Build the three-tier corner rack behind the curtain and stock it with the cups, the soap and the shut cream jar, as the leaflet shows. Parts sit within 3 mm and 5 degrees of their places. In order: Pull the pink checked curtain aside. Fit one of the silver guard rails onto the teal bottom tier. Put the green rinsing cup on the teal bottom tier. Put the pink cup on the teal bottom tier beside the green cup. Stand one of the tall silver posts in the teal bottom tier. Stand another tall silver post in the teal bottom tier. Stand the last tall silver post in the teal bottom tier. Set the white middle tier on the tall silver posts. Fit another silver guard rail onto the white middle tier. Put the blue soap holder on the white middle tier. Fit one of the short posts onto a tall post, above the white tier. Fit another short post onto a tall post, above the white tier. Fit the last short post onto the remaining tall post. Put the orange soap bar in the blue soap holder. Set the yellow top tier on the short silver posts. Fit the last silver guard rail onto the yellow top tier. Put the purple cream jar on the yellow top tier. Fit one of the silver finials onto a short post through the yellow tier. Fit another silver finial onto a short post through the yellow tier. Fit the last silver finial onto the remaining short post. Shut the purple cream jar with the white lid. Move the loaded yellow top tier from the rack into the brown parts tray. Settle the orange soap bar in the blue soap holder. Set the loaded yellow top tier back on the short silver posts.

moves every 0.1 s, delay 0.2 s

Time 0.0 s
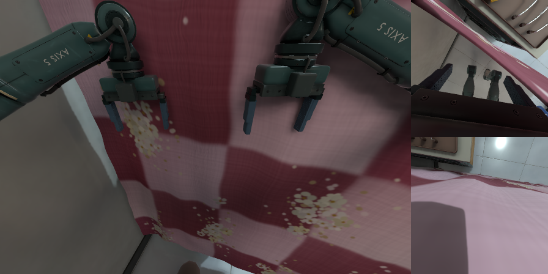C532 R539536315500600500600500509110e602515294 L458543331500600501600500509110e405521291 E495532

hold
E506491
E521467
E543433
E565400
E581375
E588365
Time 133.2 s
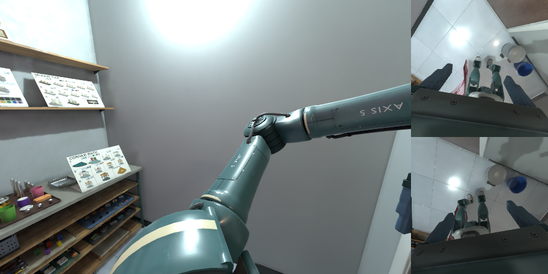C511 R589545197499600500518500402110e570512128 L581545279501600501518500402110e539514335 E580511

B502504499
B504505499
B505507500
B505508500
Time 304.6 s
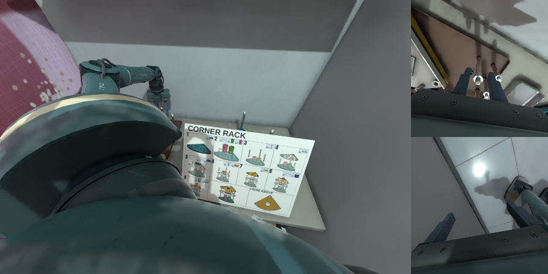C545 R559734156503600498406503535110e546605154 L440617414500600500600500509036e430539344 E552546

hold
hold
hold
L499500500500500500464
L497500501
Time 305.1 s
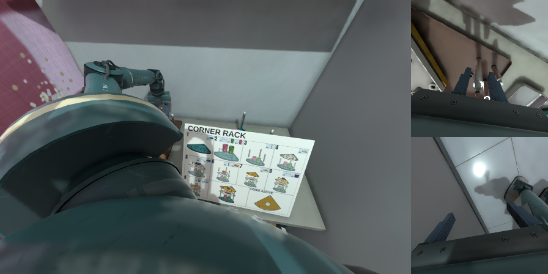C545 R559734156503600498406503535110e546605154 L440619414500600501600500509036e430539345 E552546

hold
hold
hold
hold
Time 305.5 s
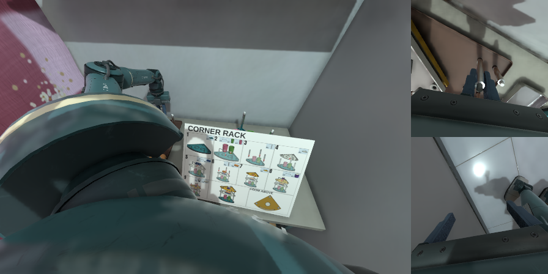C545 R559734156503600498406503535110e546605154 L439619415500600501600500509015e431539345 E552546

hold
L499491500
L499480499
L498467497
L498459496
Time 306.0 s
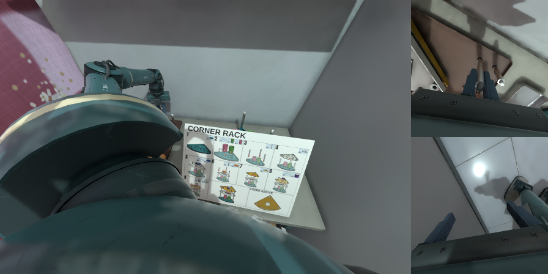C545 R559734156503600498406503535110e546605154 L439618415500600501600500509014e430539344 E552546

L499456496
L502458496
L510465492499499500500
L518473488499498500500
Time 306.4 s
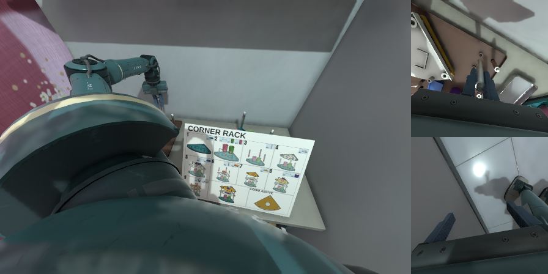C545 R559734156503600498406503535110e546605154 L438602413500600501600500509014e424536341 E552546

L526483483500496500500
L531492480500495500500
L535498477499495499500
L536500476499495499500
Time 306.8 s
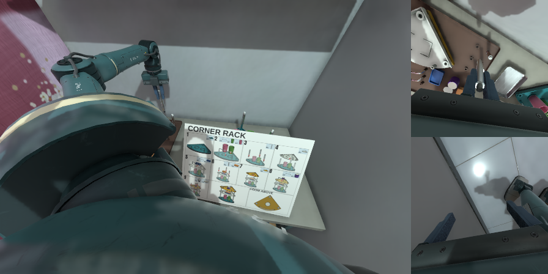C545 R559734156503600498406503535110e546605154 L445590408499600501599500512014e420535338 E552546

L536500474500495500500
L537500472500495500500
L538499472499495499500
L539499473499495499500
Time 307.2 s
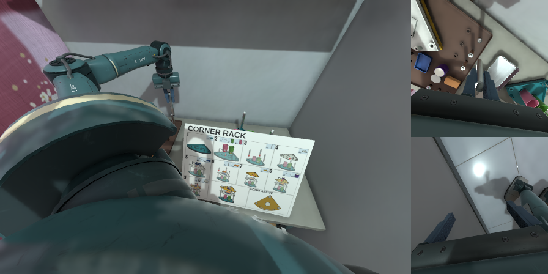C545 R559734156503600498406503535110e546605154 L460589398499600501598500519014e418534336 E552546

L540499475499495500500
L540500477500496500500
L540501480500496500500
L541502482500496500500
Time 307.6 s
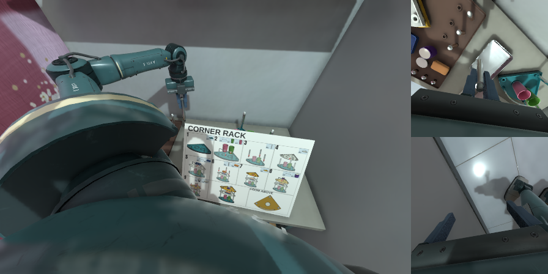C545 R559734156503600498406503535110e546605154 L476589387500600500596500527014e420534338 E552546

L542503485500496500500
L543503488500497499500e527500516
Re500500500 L545503491500497499500e531498517
L546503491500497500500
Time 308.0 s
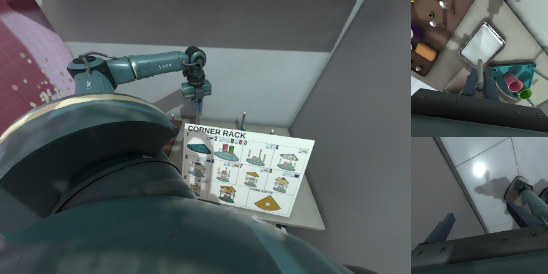C545 R559734156503600498406503535110e546605154 L494590379499600501595501532014e428536343 E552546

L540507489500497500500
L532514488500497499500
L520526493
L510534497
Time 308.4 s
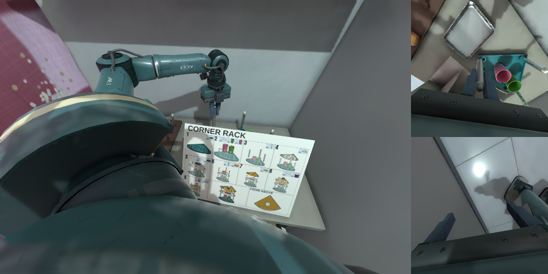C545 R559734156503600498406503535110e545605154 L512592374499600500593501536014e442535350 E552546

L503533499
L500525500
L499513501
hold
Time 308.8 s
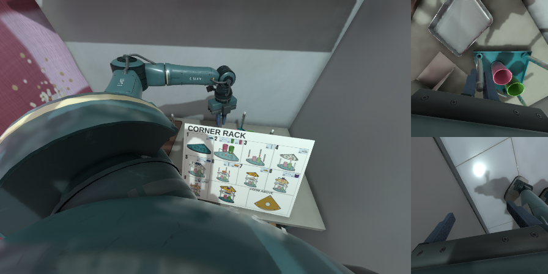C545 R559734156503600498406503535110e546605154 L518604372500600500592500538014e447538352 E552546

L500500500
hold
hold
L499504499
L499509499
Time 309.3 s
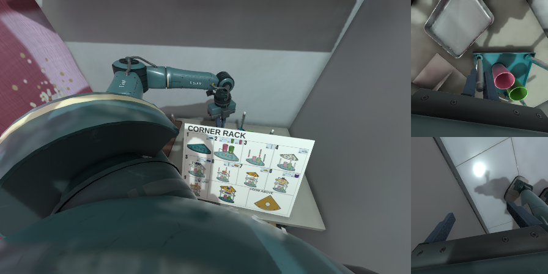C545 R559734156503600498406503535110e546605154 L518608372500600501592500538014e447539352 E552546

L499512499
L499512500
L499508500
hold
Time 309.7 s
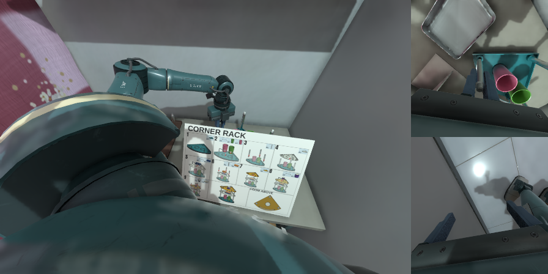C545 R559734156503600498406503535110e546605154 L517611372500600500593500538014e447540352 E552546

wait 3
L500500500
L501501500
L501503500
L500504500
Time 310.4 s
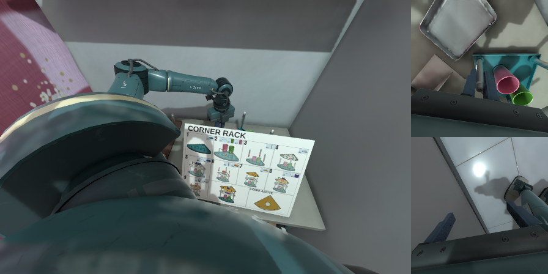C545 R559734156503600498406503535110e546605154 L517613372500600501593500538014e447541352 E552546

L499503500
L500502500
L500502500
L500502500
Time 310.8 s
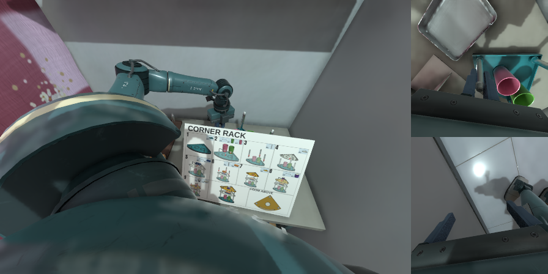C545 R559734156503600498406503535110e546605154 L517614372500600501592500538014e448541352 E552546

L500502500
L500502500
L500503500
L500503500
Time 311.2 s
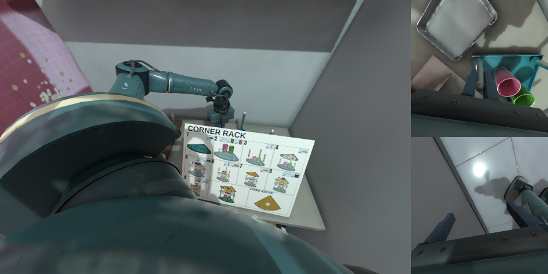C545 R559734156503600498406503535110e546605154 L517615372500600501593500538014e448541352 E552546

L500503500
L500505500
L500506501
L500506501
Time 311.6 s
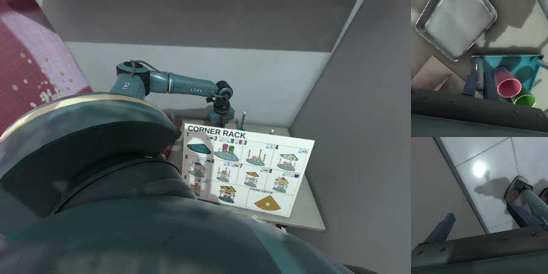C545 R559734156503600498406503535110e546605154 L518616372500600501593500538014e448541352 E552546

L500508501
L499509501
L499511501500500500500
L499512501
L499513501
L500502502
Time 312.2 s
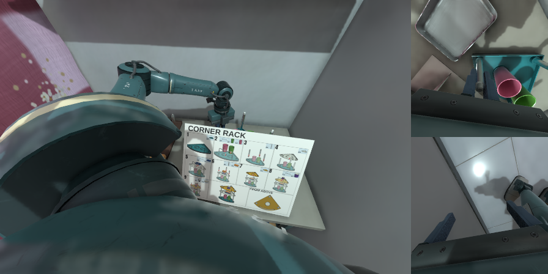C545 R559734157503600499406503535110e546605155 L518616373500600501593500538014e449542353 E552546

L500502501
hold
hold
hold
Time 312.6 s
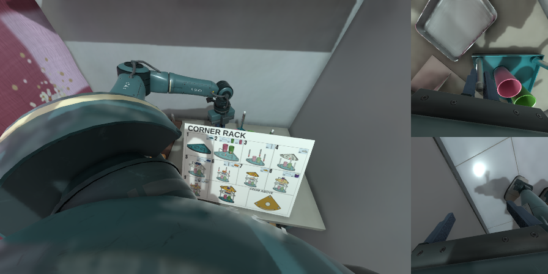C545 R559734156503600498406503535110e546605154 L518616372500600501593500538014e448542352 E552546

hold
L500500500
hold
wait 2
L500500501500500500521
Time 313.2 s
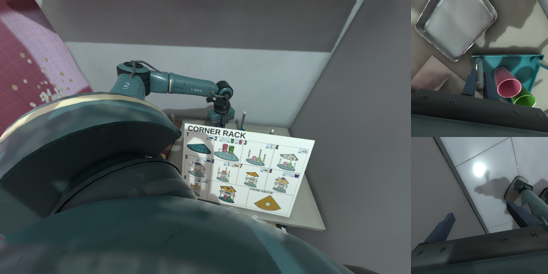C545 R559734156503600498406503535110e546605154 L518616372500600501593500538014e448542352 E552546

hold
hold
hold
hold
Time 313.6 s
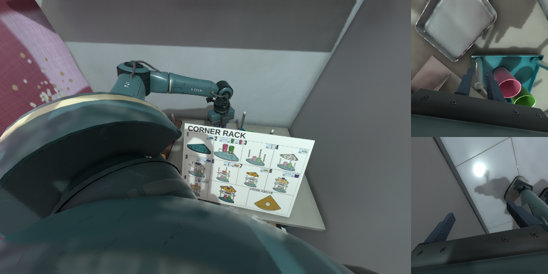C545 R559734156503600498406503535110e546605154 L518616372500600501593500538032e448542352 E552546

hold
L499492499
L498482498
L499469499
L501460501
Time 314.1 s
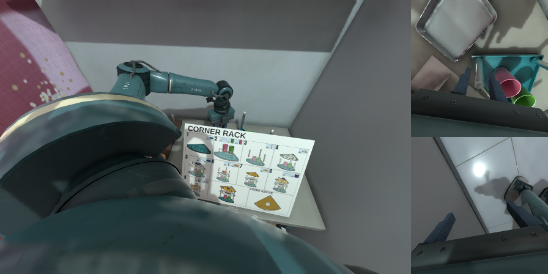C545 R559734156503600498406503535110e546605154 L518615372500600501593500538035e448541352 E552546

L507458502500502500500
L513460500499504500540
L521463499499508501540
L527466497500511501540
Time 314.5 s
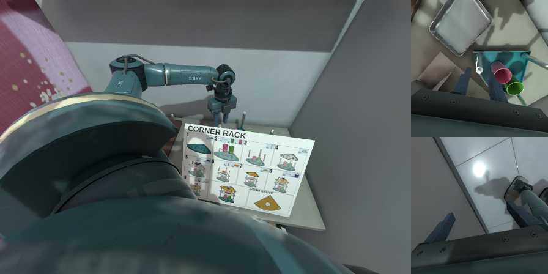C545 R559734156503600498406503535110e546605154 L518599372500600501593499537035e447538352 E552546

L531468497500512500540
L532470497500512500540
L528476498500510500540
L521483499500508500534
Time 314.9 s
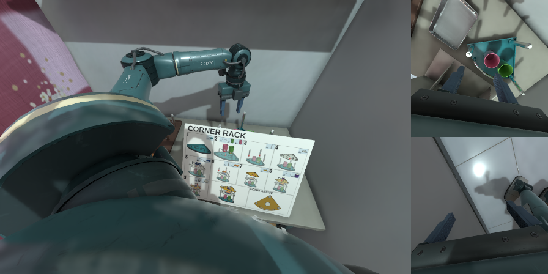C545 R559734156503600498406503535110e546605154 L529585371500600500597500524067e456535354 E552546

L510491500e510493500
hold
L500500500
hold
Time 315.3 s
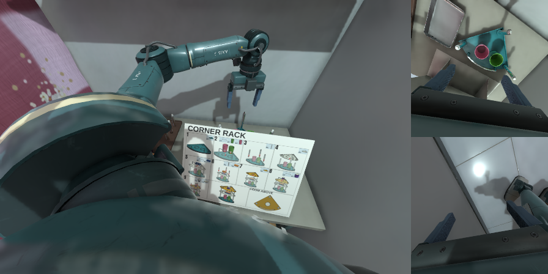C545 R559734156503600498406503535110e545605154 L538577371500600500599500512103e465532355 E552546

hold
hold
L491502501500497500500
L481503503500494500500
L469504505500491500500
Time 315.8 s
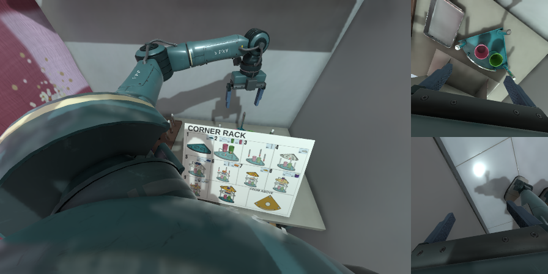C545 R559734156503600498406503535110e545605154 L538576371500600500599500512110e465531355 E552546

L461505504500488500500
L456505503500487500500
L455504503500487500500
L456505503500487500500
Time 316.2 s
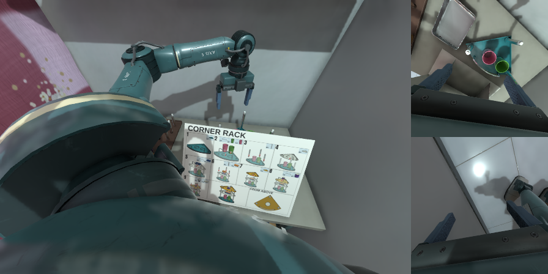C545 R559734156503600498406503535110e545605154 L526578372500600500597500525110e454533353 E552546

L457506504500486500500
L457506506500486501500
L456506507500487501500
L455506506500487500500
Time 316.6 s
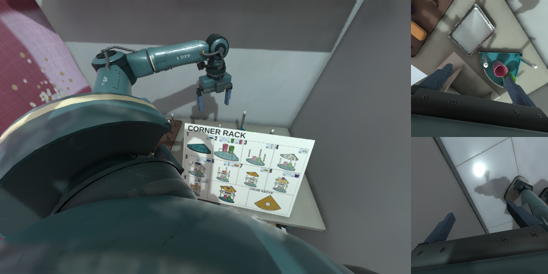C545 R559734156503600498406503535110e545605154 L507580374500600501590499543110e437534348 E552546

L455506505500487500500
L455506505500487500500
L456506506500487500500
L456505507500487500500
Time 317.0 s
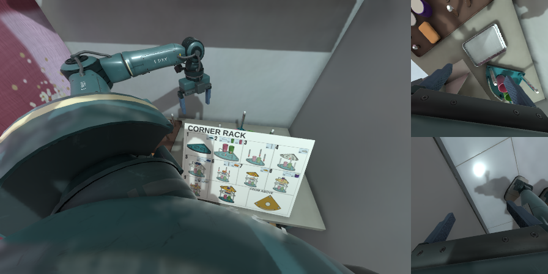C545 R559734156503600498406503535110e545605154 L489583376500600501580500560110e423535340 E552546

L455505507500486501500
L455505507500486501500e481503479
L455504507500487500500
L455503507500487500500
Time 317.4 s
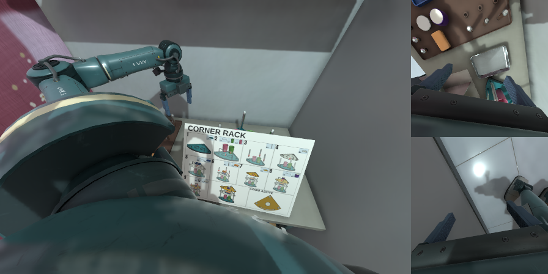C545 R559734156503600498406503535110e545605154 L470585379500600501567500575110e413534331 E552546

L455502507500487500500
L457502506500487500500
L457503505500487500500e490502484
Re502500503 L455504504500486501500e491503485
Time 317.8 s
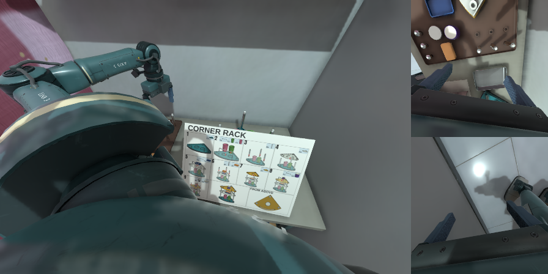C545 R559734156503600498406503535110e545605153 L451586382500600501551500586110e406535322 E552546

L454504505500486501500e492502487
L455504505500487500500e494500489
L456505506500487500500e495501491
L457505505500487500500
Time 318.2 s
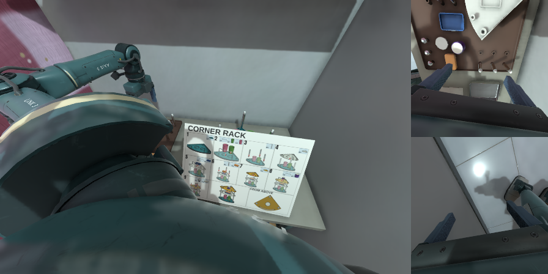C545 R559734156503600498406504535110e545605154 L432588384499600500532500595110e402536316 E552546

L460506506500487500500
L459506506500486501500
L458505506500487501500
L464503505500489501500
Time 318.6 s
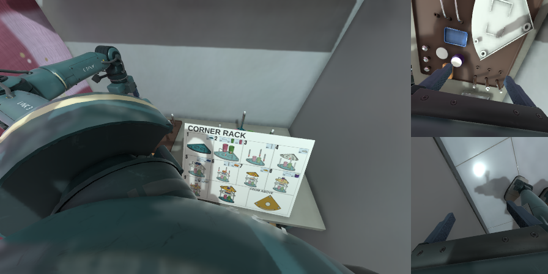C545 R559734156503600498406503535110e545605154 L414590387500600500514500599110e400536313 E552546

L474501504501492500500
L487500502
hold
L500500500
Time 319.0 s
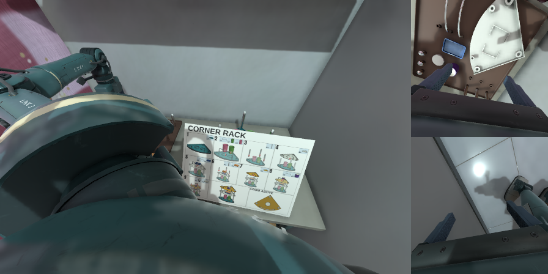C545 R559734156503600498406503535110e545605154 L399592389500600500497500600110e401535314 E552546

hold
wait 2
L499501501500496500500e501504502
L497503502500491500500
L496506503500487500500
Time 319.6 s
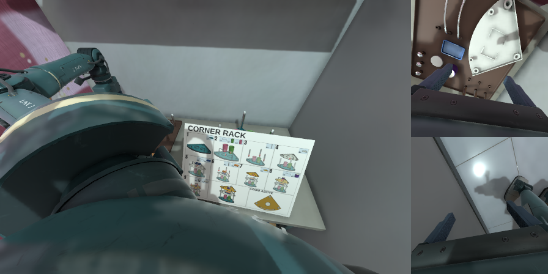C545 R559734156503600498406503535110e545605154 L398592389500600501497499600110e401535314 E552546

L495507505500484500500
L494507505500482500500
L494507505500481500500
L494507505500481500500
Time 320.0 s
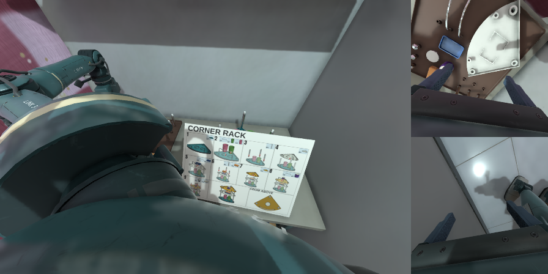C545 R559734156503600498406503535110e545605154 L396594390500600500479500598110e402536316 E552546

L494506506500481500500
L494506505500482500500e504504507
L494506505500482500500e504505506
Re501500501 L494506504500481500500
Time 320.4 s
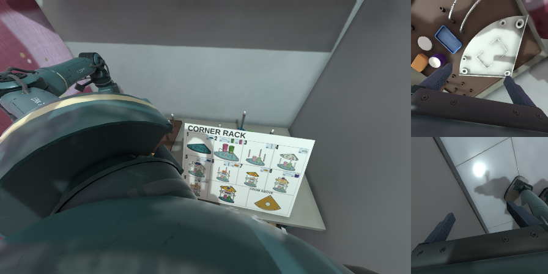C545 R559734156503600498406503535110e545605154 L394597393500600500453500588110e403536319 E552546

L494506504500481500500
L495506505500482500500
L494506504500482500500
L494506504500482500500
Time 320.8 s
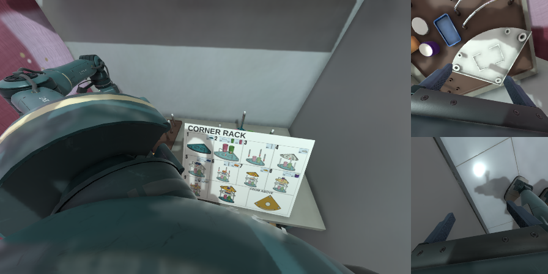C545 R559734156503600498406503535110e546605154 L391599395500600500430500572110e405537321 E552546

L494507504500482501500
L494507505500481501500
L494506505500481500500
L493505505500482500500
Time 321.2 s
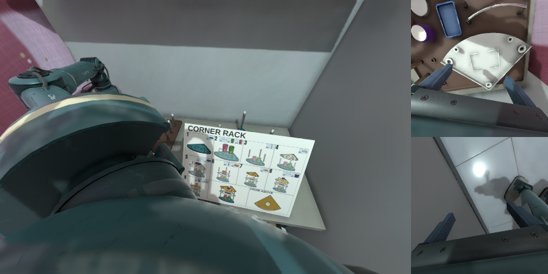C545 R559734156503600498406503535110e546605154 L389602397500600499414500551110e408538325 E552546

L494505505500483500500
L495505505500486500500
L497504504500489500500
L498502502
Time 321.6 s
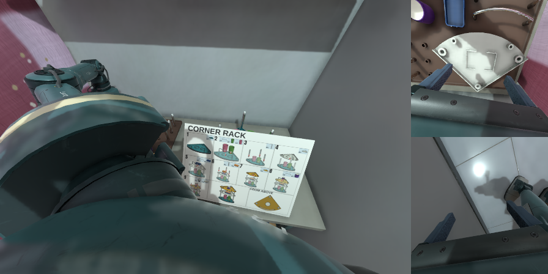C545 R559734156503600498406503535110e545605154 L386604399500600499403500526110e411538329 E552546

L499501501501498500500
hold
hold
hold
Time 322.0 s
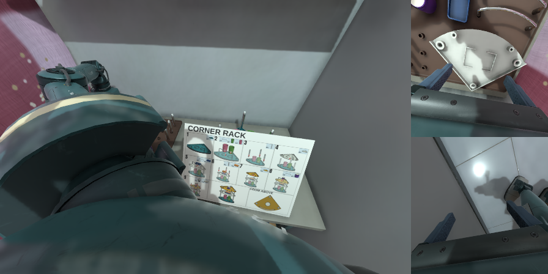C545 R559734156503600498406503535110e545605154 L385606400500600500401500516110e414539332 E552546

R500505500e500505500 L500504499e499508499
R500513500e500513500 L500512499e499516499
R500521501e501521503 L500521500e501522500
R500526500e506525509 L499526500e502523502
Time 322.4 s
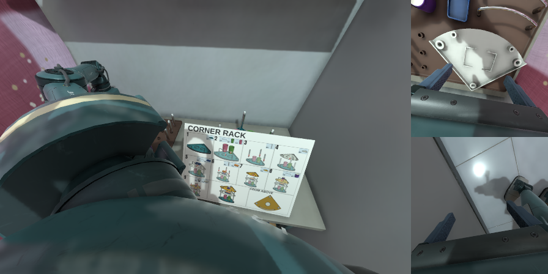C545 R559734156503600498406503535110e546605154 L385606400500600500401500516110e413539331 E552546

R500526500e507525510 L500526501e502522502
R501524499e505523507 L500524500e501521501
R500521500e500521501 L500521500e500521501
R500519500e497519495 L500518500e500520500
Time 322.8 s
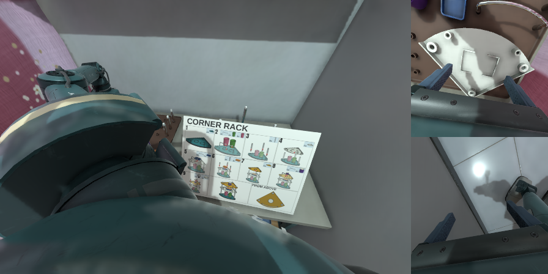C545 R559736156503600498406503535110e547606157 L385607400500600500401500516110e414540331 E552546

R500513500e491515486 L500513500e499519499
R501506499e493507489
hold
hold
